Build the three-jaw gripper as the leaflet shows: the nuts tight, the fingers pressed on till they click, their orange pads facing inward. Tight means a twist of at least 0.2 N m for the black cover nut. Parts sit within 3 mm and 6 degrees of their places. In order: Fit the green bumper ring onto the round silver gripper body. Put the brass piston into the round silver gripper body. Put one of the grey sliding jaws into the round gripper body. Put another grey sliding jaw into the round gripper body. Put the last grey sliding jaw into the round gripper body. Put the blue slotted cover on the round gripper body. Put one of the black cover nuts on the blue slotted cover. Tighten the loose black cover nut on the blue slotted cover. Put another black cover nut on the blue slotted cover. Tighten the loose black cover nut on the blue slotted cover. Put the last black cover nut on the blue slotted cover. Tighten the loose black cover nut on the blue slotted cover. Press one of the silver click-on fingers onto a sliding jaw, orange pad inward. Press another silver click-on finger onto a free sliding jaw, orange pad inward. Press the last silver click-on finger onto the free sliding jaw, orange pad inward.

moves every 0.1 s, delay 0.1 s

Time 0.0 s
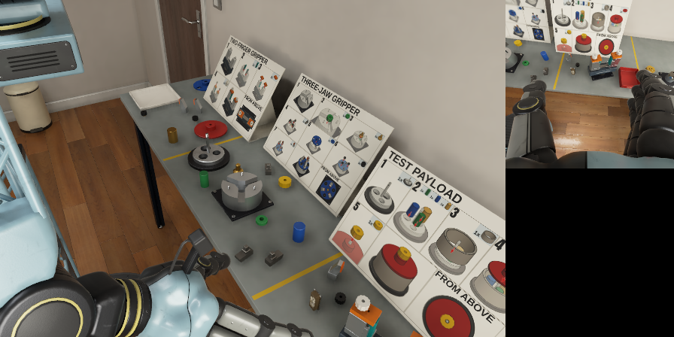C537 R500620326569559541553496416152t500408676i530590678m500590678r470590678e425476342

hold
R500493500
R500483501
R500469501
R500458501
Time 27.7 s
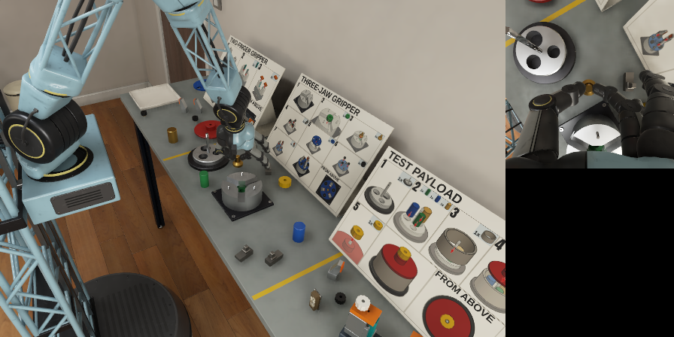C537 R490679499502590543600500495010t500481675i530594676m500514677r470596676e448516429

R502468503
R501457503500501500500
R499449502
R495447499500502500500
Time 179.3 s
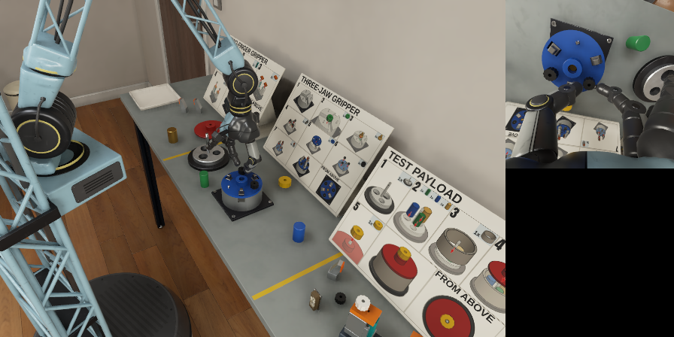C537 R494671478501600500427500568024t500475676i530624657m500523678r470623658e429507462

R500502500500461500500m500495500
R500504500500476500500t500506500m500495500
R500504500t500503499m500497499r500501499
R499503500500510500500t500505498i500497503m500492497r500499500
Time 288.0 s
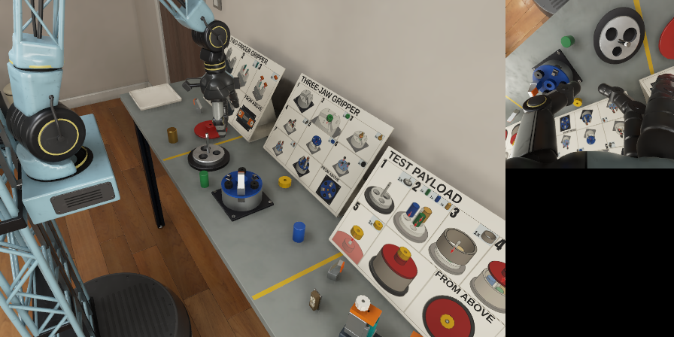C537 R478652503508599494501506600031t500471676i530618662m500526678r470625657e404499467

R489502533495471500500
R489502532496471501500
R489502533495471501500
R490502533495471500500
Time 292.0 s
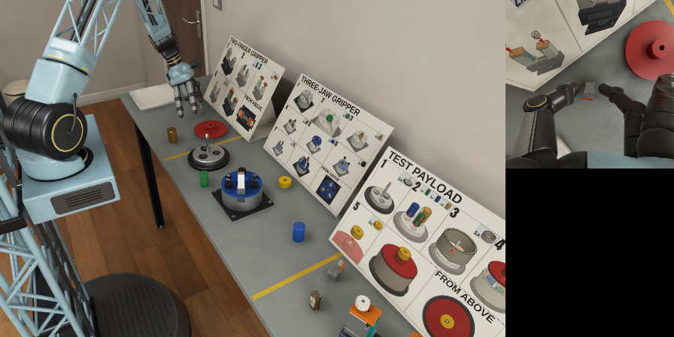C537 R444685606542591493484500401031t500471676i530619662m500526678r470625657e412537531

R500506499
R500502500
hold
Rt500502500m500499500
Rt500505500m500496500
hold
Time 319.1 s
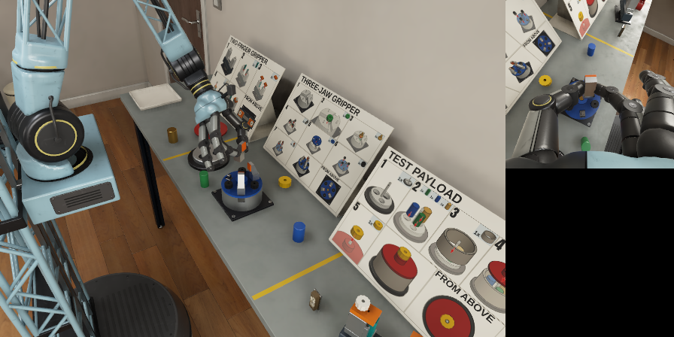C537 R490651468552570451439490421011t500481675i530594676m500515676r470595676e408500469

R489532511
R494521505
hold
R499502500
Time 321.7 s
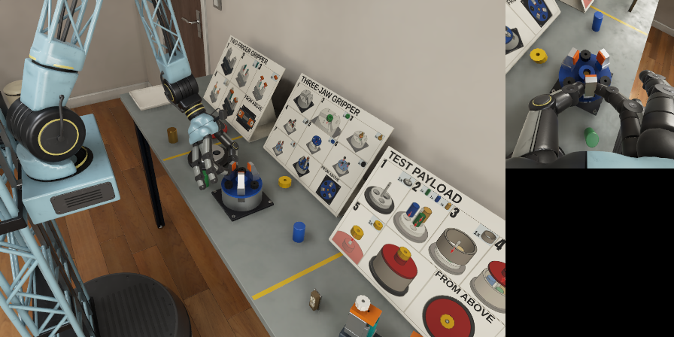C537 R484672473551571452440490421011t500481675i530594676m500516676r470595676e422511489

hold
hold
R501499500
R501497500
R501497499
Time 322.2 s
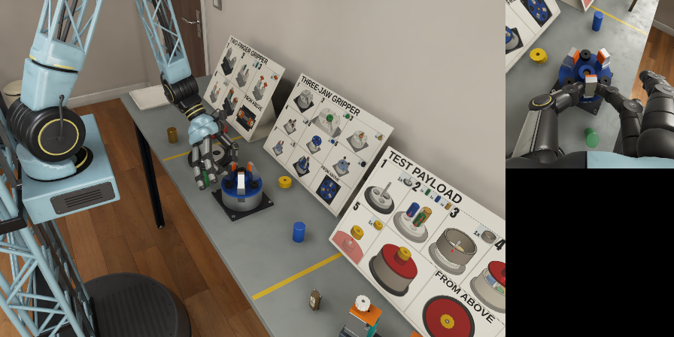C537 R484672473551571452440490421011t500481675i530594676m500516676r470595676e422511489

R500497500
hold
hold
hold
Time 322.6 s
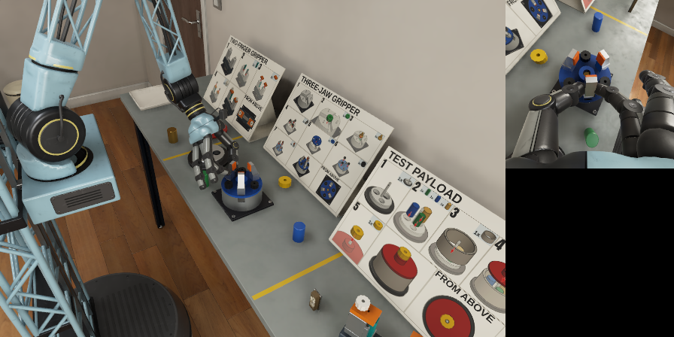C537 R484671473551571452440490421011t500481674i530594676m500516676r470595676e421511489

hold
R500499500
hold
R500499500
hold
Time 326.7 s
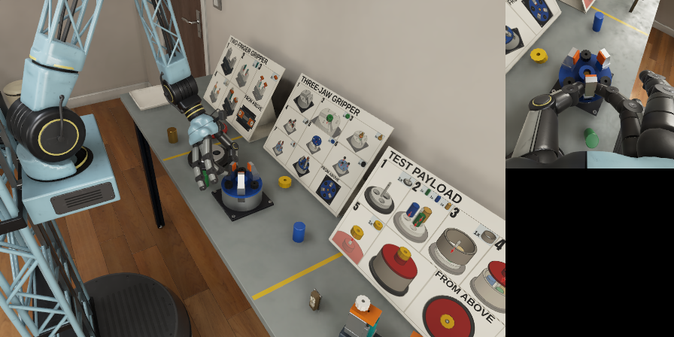C537 R484672473552571452440490420011t500481675i530594676m500516677r470595676e422511489

Rt500500499m500501500
Rt500500499
Rm500500499
Rt500497500i500504498m500503499r500504498
Rt500496500m500505499
Rt500496500
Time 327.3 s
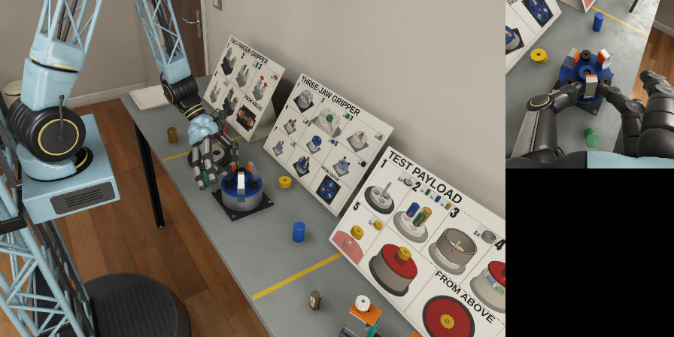C537 R484672473552571452440490420018t500478674i530596675m500520677r470597675e422511489

Rt500498501i500510495m500503501r500510495
Rt500498501i500517490r500515491
Rt500498501i500516491m500501501r500516490
Ri500512492m500501501r500515489
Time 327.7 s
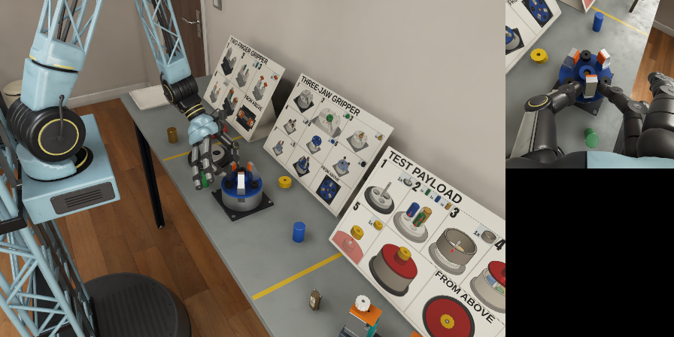C537 R484672473552571452440490420026t500475675i530609668m500524677r470609669e422511489

Ri500509493r500511492
Ri500509493r500508494
Rt500501500i500508494m500498500r500505496
Rt500504500m500495500
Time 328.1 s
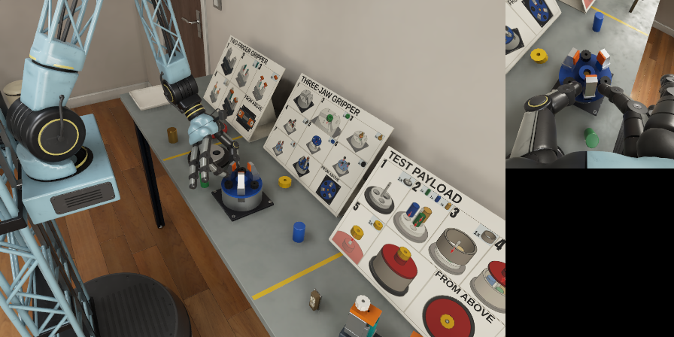C537 R484672473552571452440490420027t500474675i530622659m500525678r470623658e422511489

Ri500501499m500495500
Rt500504500m500495500
Rt500504501m500495500
Rt500504501m500495500
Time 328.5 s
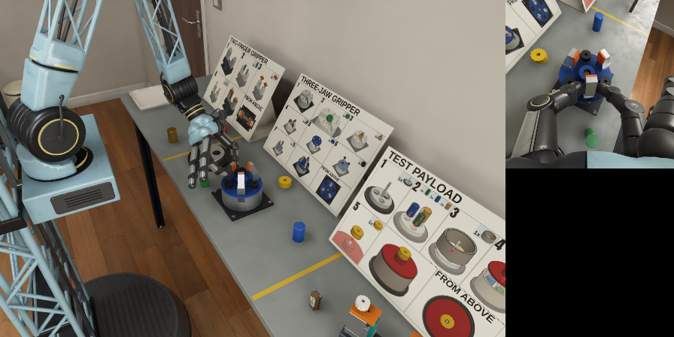C537 R484672473552571452440490420018t500478675i530624657m500519678r470624657e422511489

Rt500504500m500499500
Rt500505497i500499501m500490496r500499501
Rt500516492i500494505m500473487r500495505
Rt500526487i500493506m500459476r500493506
Rt500529485i500492506m500457474r500492506
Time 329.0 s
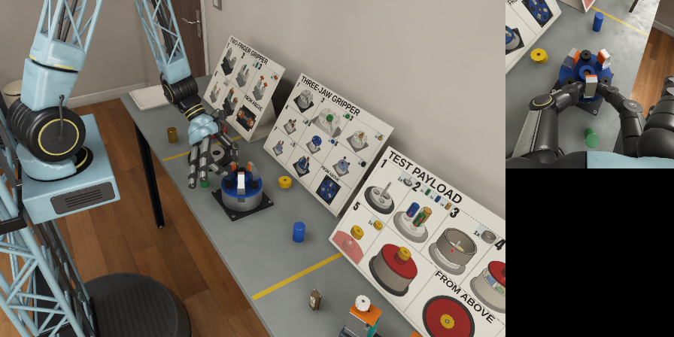C537 R484672473552571452440490420012t500480675i530623658m500516678r470623658e422511489

Ri500492506r500491507
Ri500492506r500494504
Ri500492505r500497502
Ri500492505
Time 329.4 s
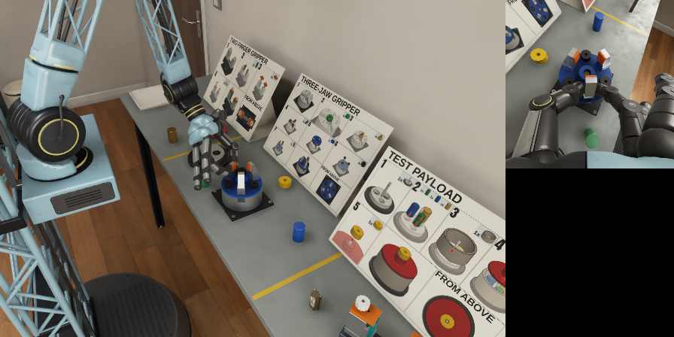C537 R484672473552571452440490420011t500481675i530613666m500516677r470609669e422511489

Ri500492505r500502499
R500498500i500492505
R500497500i500492504
Ri500493503
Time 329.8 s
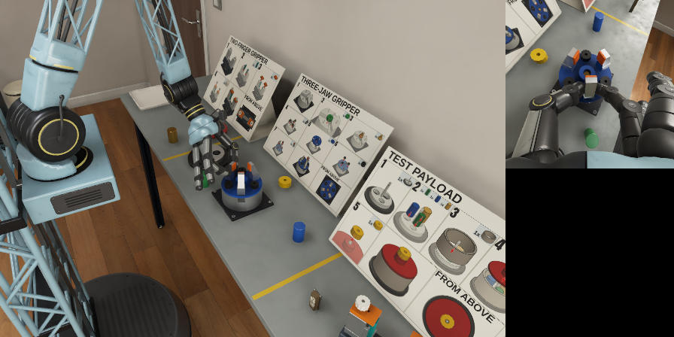C537 R484672473552571452440490420011t500481675i530603672m500516677r470607671e422511489

Ri500494503
hold
hold
R500499500
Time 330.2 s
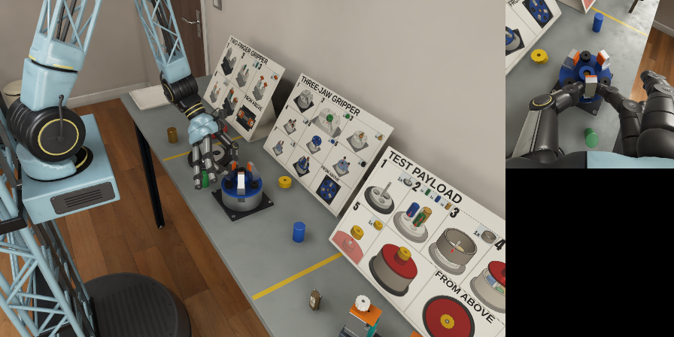C537 R484671473552571452440490420011t500481675i530596676m500516677r470608670e421511489

hold
R500499500
hold
hold
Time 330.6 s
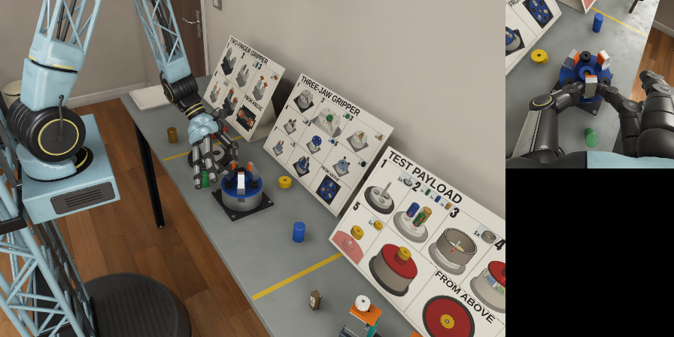C537 R484671473552571452440490420011t500481675i530595677m500516677r470608670e421511488

R500495500
R500492500
R500490499
R500491499
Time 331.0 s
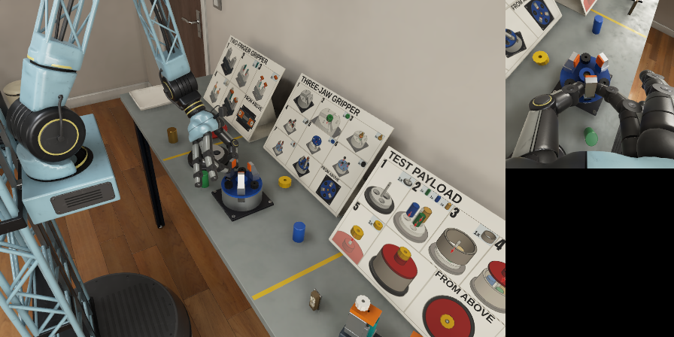C537 R484669473552571452440490420011t500481675i530595677m500516677r470608670e420510487

R500494500
hold
hold
hold
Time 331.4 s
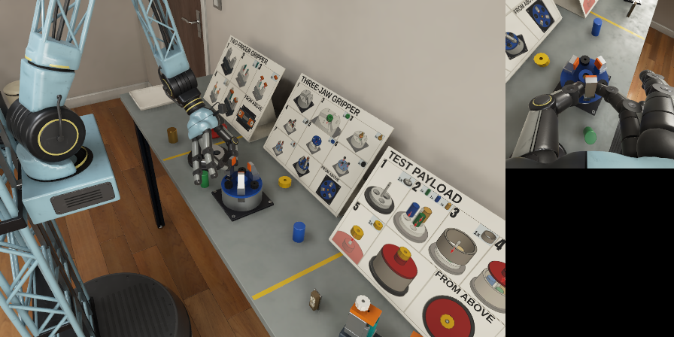C537 R484667473552571452440490420011t500481675i530595677m500516677r470608670e418508485

hold
R500503500501500500500
R500507500502500500500
R500508500
R500507500
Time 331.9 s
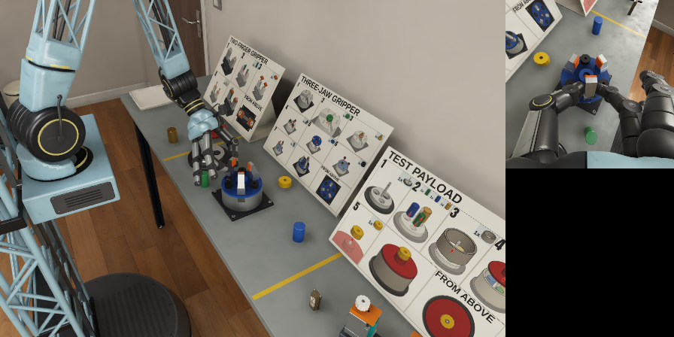C537 R484668473552572453440491420011t500481675i530595677m500516677r470608670e419509485

hold
hold
R500500500
hold
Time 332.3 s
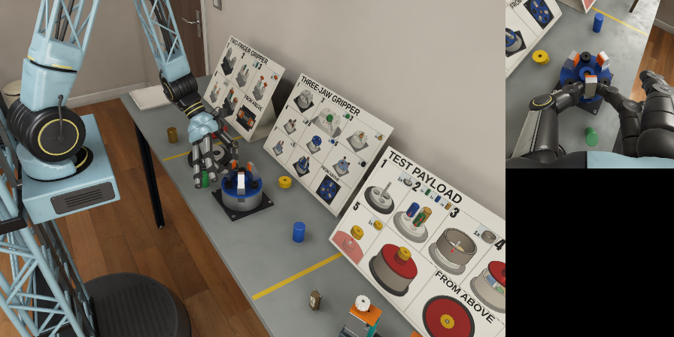C537 R484670473552572453440491420011t500481675i530595677m500516677r470608670e420510487

hold
hold
R500502500
R500504500
R501506500
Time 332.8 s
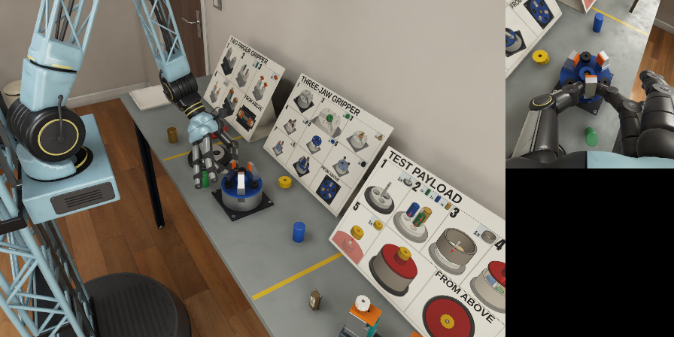C537 R484670473552572453440491420011t500481675i530595677m500516677r470608670e421510487

R500506500
R500505500
R500506501
hold
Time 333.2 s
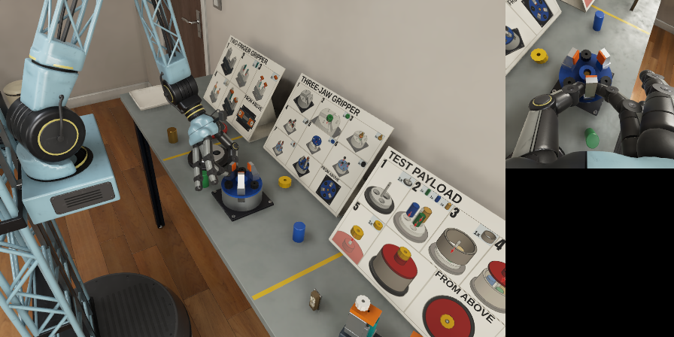C537 R484672473552572453440491420011t500482674i530595677m500516677r470608670e422511489

hold
R500502500
R500498500
hold
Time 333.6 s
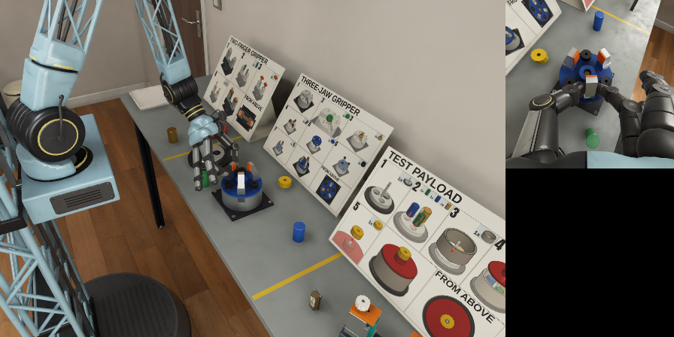C537 R484672473552571453440491420011t500482674i530595677m500516677r470608670e422511489

hold
hold
hold
R500500500t500521490m500466482
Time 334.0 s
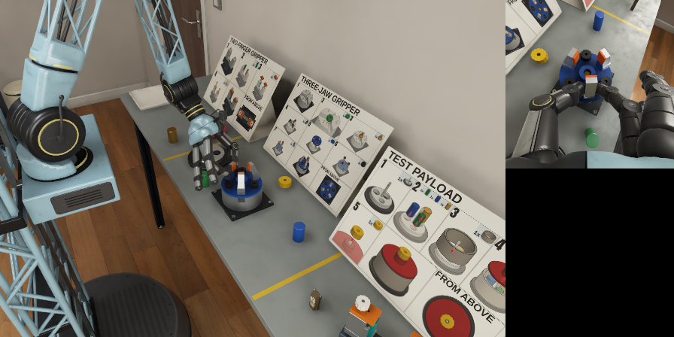C537 R484672473552572453440491420011t500482674i530595677m500516677r470608670e422511488

Rt500507497m500488495
Rt500499500m500499500
Rm500501500
hold
Rt500499500
Rt500497500m500501500
Rt500493500i500510495m500506500r500505496
Rt500493501i500517491m500507500r500508494
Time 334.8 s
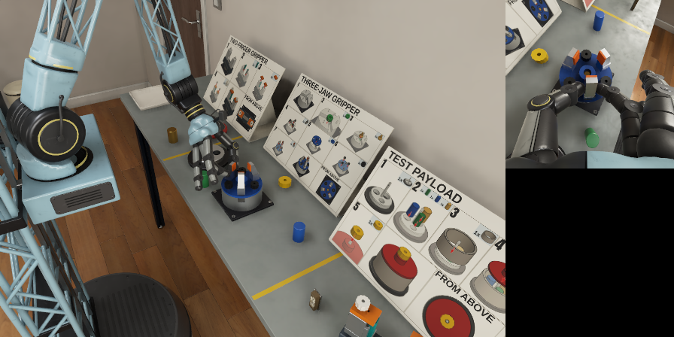C537 R484672473552572453440491420016t500479675i530595677m500519678r470608670e422511488

Rt500496501i500519489r500513490
Ri500515489m500502500r500511491
Ri500511491r500508493
Ri500510492
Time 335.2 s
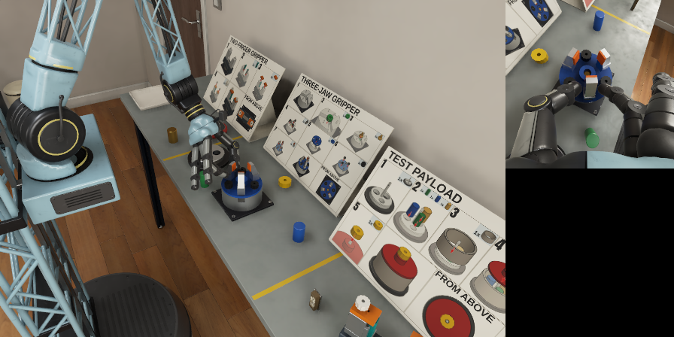C537 R484672473552572453440491420029t500473676i530614666m500525678r470621661e422511488

Rr500505496
hold
R500499500i500501499
R500491500
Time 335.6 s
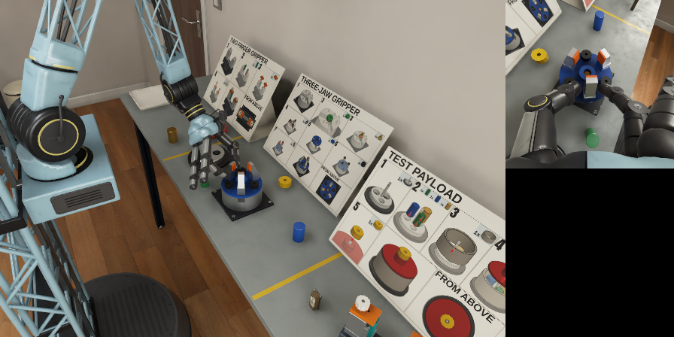C537 R484672473552572453440491420029t500473676i530624657m500525678r470623658e422511488

R500482500
R499474500
R499471500t500498500i500502498m500502500
R497469498t500494500m500505500
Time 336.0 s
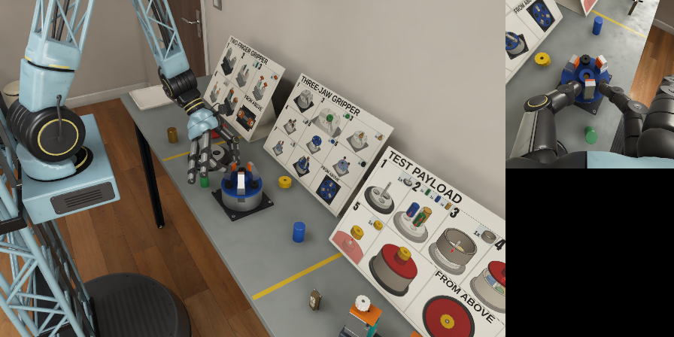C537 R484666473552572454440492420029t500473676i530623659m500525678r470625657e417507483

R494468497t500491500m500509500
R487464496t500489500i500503497m500511500
R482460495t500488500m500511500
R480460494t500488500m500511500
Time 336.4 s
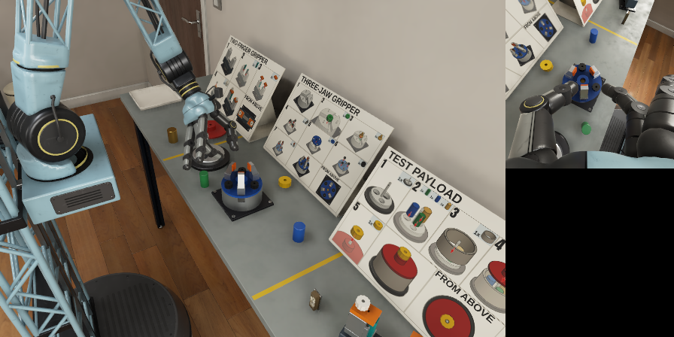C537 R481652472552572454441492420045t500465676i530623659m500533678r470625657e404500470

R481463494t500490500m500509500
R485471496t500494500
R490480498
R496490499499501501500
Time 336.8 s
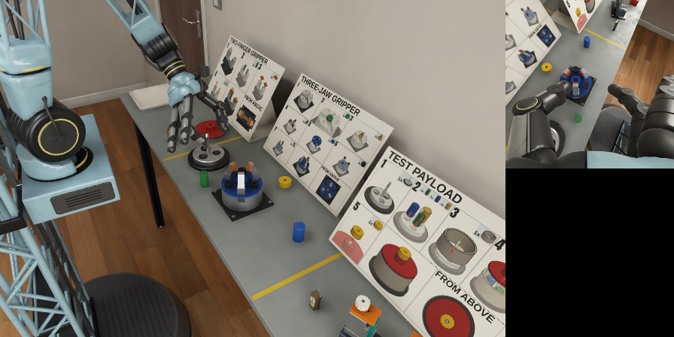C537 R473637470552572454441492420067t500454676i530622659m500545678r470625657e388495453

hold
hold
hold
R499500499
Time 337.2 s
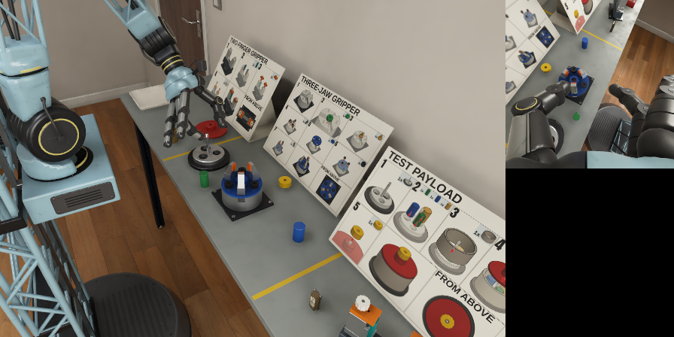C537 R472634470551572453440491420069t500453676i530622659m500545678r470625657e386494451

R500500500
R500500500
hold
hold
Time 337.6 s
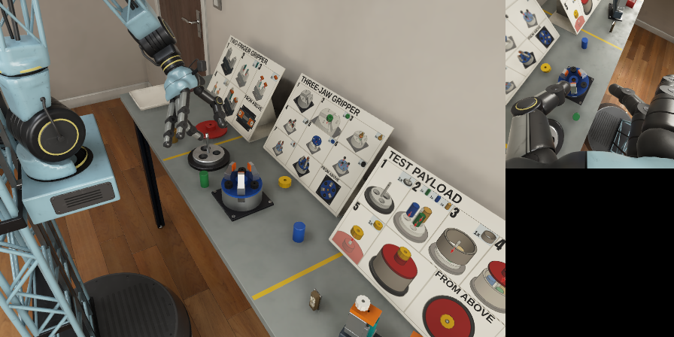C537 R472634470551572453440491420069t500453676i530622659m500545678r470625657e386494451

hold
hold
hold
hold
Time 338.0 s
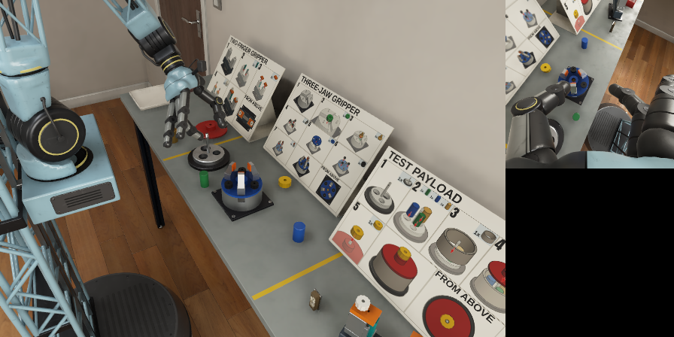C537 R472634470551572453440491420069t500453676i530622659m500545678r470625657e386494451

hold
